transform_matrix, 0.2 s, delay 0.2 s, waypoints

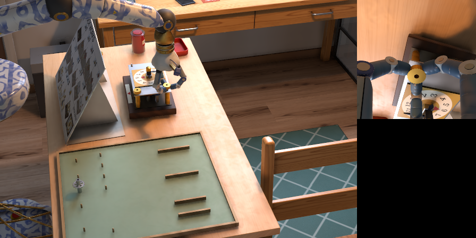R 678 -27 90, 0 0 -100, -97 26 0, 18, tips 0 -18 132, 16 8 132, -13 7 131. Base. Camera 428 -1663 1183, 14 79 -59, 98 -19 -2
matrix: -0.262 -0.965 0.004 0.678 -0.965 0.262 0.000 -0.027 -0.001 -0.003 -1.000 0.090; gripper: 0.018; thumb: 0.000 -0.018 0.132; index: 0.016 0.008 0.132; middle: -0.013 0.007 0.131
base: 0.000 0.000 0.000

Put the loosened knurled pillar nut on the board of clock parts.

matrix: -0.400 -0.916 0.003 0.676 -0.916 0.400 0.000 -0.037 -0.001 -0.003 -1.000 0.110; gripper: 0.004; thumb: 0.000 -0.011 0.128; index: 0.006 0.001 0.124; middle: -0.004 0.004 0.126
